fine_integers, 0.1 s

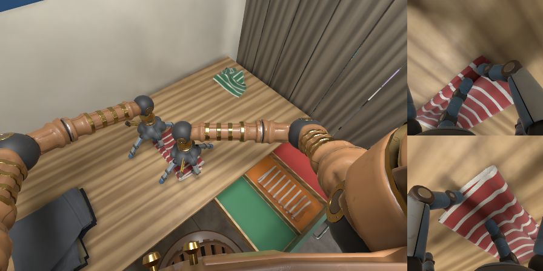R 516 -50 851, 0 0 -100, 92 40 0, 63, tips 0 -41 179, 146 0 157, 0 41 179, -146 0 158. L 681 76 850, 0 0 -100, 91 41 0, 20, tips 0 20 179, 146 0 158, 0 -20 179, -146 0 158. Base. Head -15 57. Camera 106 -18 1738, 52 -14 -84, -26 -97 0
51626,-5015,85105,17157,26267,-3,6271,0,-4140,17862,14590,-7,15750,0,4091,17889,-14578,-2,15759,68110,7625,84985,-17054,-26340,-34,1995,0,2004,17909,14564,2,15760,-27,-1951,17883,-14593,-21,15766,0,0,0,-2613,9948

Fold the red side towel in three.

51611,-5055,84724,17155,26256,24,6272,0,-4064,17862,14641,-8,15782,0,4077,17886,-14607,-3,15732,68105,7639,84518,-17041,-26371,-40,2026,0,2022,17916,14590,2,15737,-27,-1970,17936,-14600,-21,15791,2,2,0,-2616,9948
